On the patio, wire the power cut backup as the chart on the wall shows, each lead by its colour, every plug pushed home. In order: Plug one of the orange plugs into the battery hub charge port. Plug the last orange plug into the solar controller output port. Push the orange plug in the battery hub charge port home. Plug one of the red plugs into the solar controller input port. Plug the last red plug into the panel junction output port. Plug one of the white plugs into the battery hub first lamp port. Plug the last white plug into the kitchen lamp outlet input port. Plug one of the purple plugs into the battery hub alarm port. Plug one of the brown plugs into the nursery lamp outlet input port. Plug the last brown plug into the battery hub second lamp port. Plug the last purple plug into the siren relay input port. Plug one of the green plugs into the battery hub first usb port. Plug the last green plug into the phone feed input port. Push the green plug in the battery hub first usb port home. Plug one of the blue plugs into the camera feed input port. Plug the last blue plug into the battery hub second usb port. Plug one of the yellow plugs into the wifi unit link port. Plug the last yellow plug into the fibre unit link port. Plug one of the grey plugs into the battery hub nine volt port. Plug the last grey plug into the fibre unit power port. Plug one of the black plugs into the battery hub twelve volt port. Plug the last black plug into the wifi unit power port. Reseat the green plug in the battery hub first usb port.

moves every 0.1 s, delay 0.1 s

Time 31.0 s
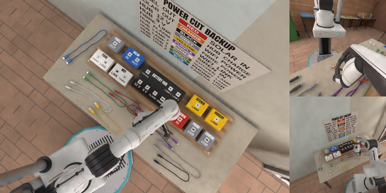C581 R493801244499591458400499501000t524552655i526578657m509564589r486561579l469559572e457689225

R499498499
hold
hold
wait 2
R500499502501500499500
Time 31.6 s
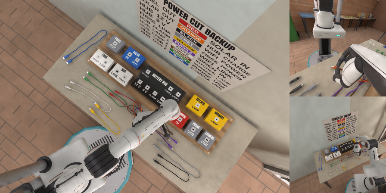C581 R493800244498591458400499501000t524552655i526578657m509564589r486561579l469559572e457688225

R500497505503501498500
R499493509506502497500
R499491512508503495500
R500488515510503494500t501506497i501495497
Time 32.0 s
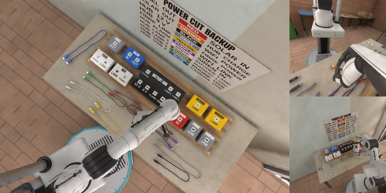C581 R493798247500593462400501503000t524552655i526578657m509564589r486561579l469559572e455686224

R500485517511503494500t501507497i501494497
R500485517511504494500t501508496i501493496
R500487516511504494500
R501487516511503494500
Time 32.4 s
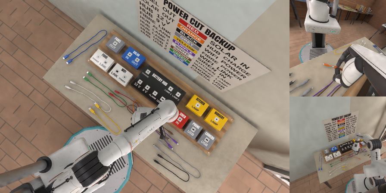C581 R494792255508597476401510509000t524552655i526578657m509564589r486561579l469559572e449679219

R500486516512503493500t502509496i502492496
R500486517512504493500t501508496i501493496
R500487517512504494500t501507497i501494497
R500488518511504494500t501508496i501493496
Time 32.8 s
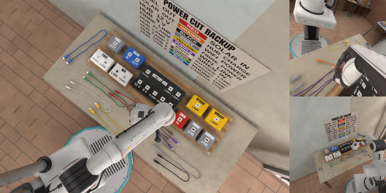C581 R494786263517598492403518516000t525552655i526578657m509564589r486561579l469559572e441672214

R500488518511504493500t502509496i502492496
R499489518512504493500t502510495i502491495
R499490518513504494500t502511494i502490494
R499493519513504495500t502512494i502489494
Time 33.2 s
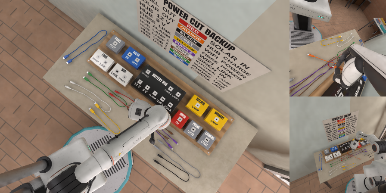C581 R495780272527596507406524526000t525552655i527578657m509564589r486561579l469559572e434667209

R500497520512504495500
R500499520512505495500
R500499520513505496500
R500499518512504496500
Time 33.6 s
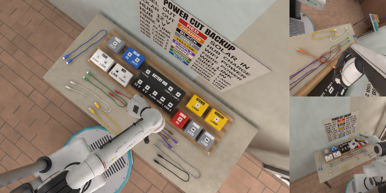C581 R495778282535591521411526536000t525552655i527578657m509564589r486561579l469559572e429664206

R500499519512504496500
R499499520512505496500
R500500521512505495500
R500500522513505495500
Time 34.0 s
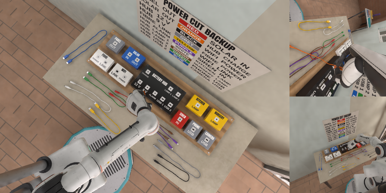C581 R496777291542584533415524547000t525552655i527578657m509564589r486561579l469559572e427662204

R500500523513505495500
R500500523513505495500
R500501522512504495500
R500501522512504496500
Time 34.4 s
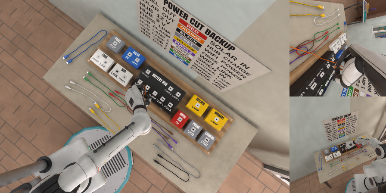C581 R496776302551574543421521558000t525552655i527578657m509564589r486561579l469559572e425662204

R499501522512505496500
R500501517510505496500
R500501513507504497500
R500501511506503498500
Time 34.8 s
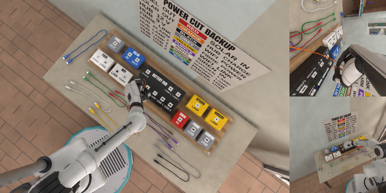C581 R497775311559564550427516567000t525552655i527578657m509564589r486561579l469559572e424662206

R500502512505503497500t502510495i501491495
R500503512505504497500t502511494i501490494
R500504511504505498500t502510495i501491495
R500505511504506499500t502511494i501490494
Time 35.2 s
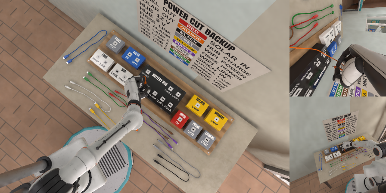C581 R498775316564558550432513572000t525552655i527578657m509564589r486561579l469559572e425663208

R500505511503506499500t502512494
R501504511503505498500
R501504511503505498500t501512495i502488494
R501505511504506498500
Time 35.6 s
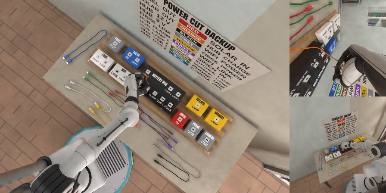C581 R498776321569555547439511578000t525552655i526578657m509564589r486561579l469559572e425664211

R500504511504506498500
R500504510503506498500
R500504509502505498500
R500503509503505498500
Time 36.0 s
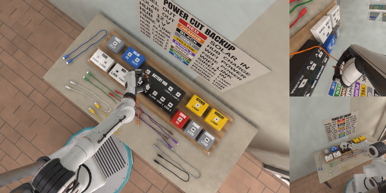C581 R499778326575551542447509584000t524552655i526577657m509564589r486561579l469559572e425665215

R501502510503505498500
R502504510503505498500
R502505511503505499500
R501504512503506499500
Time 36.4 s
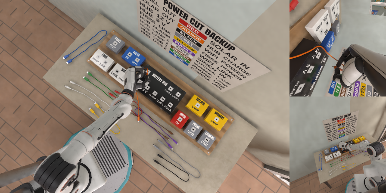C581 R500779330579548538453507588000t524552655i526577657m509564589r486561579l469559572e426667220

R500504512503506498500i502489494
R500504510503506498500t501513493i502488493
R501504509503505498500
R501503508503504498500
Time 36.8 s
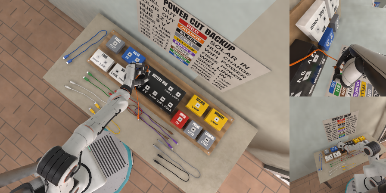C581 R501780335583546532462504592000t524552655i526577657m509564589r486561579l469559572e426670225

R501504508502504498500
R501503508502504499500t501511494i502490494
R500502506502504499500t501508496i502493496m500501500
R499502503t501507497i501494497
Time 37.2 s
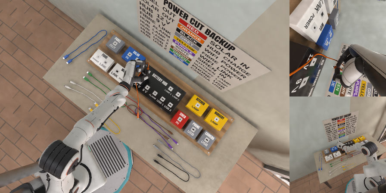C581 R502781338586543528468502595000t524552655i526577657m509564589r486561579l469559572e426672229

hold
hold
hold
hold
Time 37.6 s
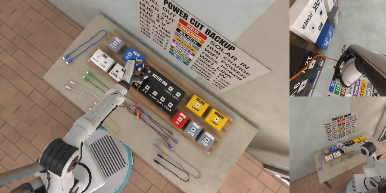C581 R501781339587542527470501595000t524552655i526577657m509564589r486561579l469559572e426673231

R500502499
R500504499
R500507498
R501509498
R501512499501500500500
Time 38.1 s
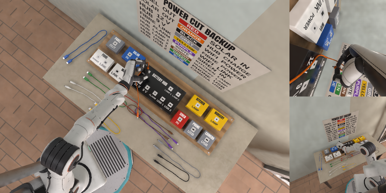C581 R501783339587542527470501595000t524552655i526577657m509564589r486561579l469559572e426673231

R501514499
R500515499501500499500
R500514499501500499500
R500513499
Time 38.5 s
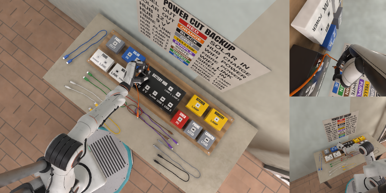C581 R502789339587541528470500595000t524552655i526577657m509564589r486561579l469559572e428676234

R500510498501500500500
R500508499
R500505499
R500503499
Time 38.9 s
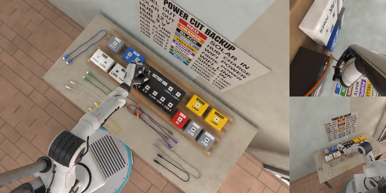C581 R502792339587541528470499595000t524552655i526577657m509564589r486561579l469559572e429679237

R500502499
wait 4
R500501500
R500502500
R500503500
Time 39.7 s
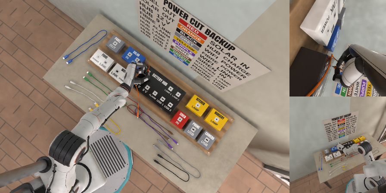C581 R502793339587541528470499595000t524552655i526577657m509564589r486561579l469559572e430679237

hold
R500502499
R500502499
hold
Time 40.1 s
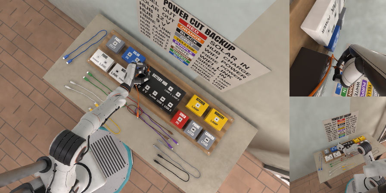C581 R502793339587541528470499595000t524552655i526577657m509564589r486561579l469559572e430679237

hold
R500502499
hold
R500502499
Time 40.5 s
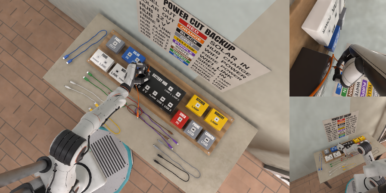C581 R502794339587541528470499595000t524552655i526577657m509564589r486561579l469559572e430680238

R500503499
hold
R500503500i501493497
R500503500t501509496i502492496
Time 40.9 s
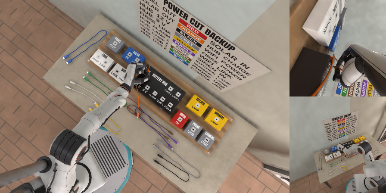C581 R502794339587541528470499595000t524552655i526577657m509564589r486561579l469559572e430680238

R500500499t501510495i502491495
Rt502511495i502490494
hold
hold
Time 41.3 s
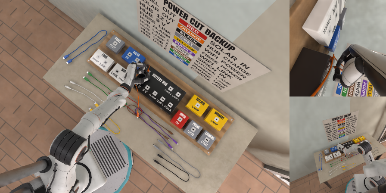C581 R502794339587541528470499595000t524552655i526577657m509564589r486561579l469559572e430680238

hold
hold
hold
R500502500t501508496i501493496
